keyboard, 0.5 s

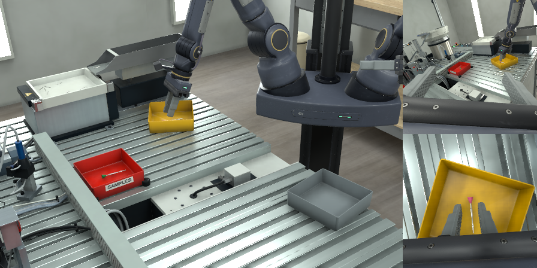R -136 729 1505, -35 92 -16, -42 0 91, 26. L 386 448 1148, -96 7 27, 28 34 90, 110. Camera 775, -2 48 88, 100 4 0

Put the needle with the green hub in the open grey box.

R> a30 r49 s75 q2 j1
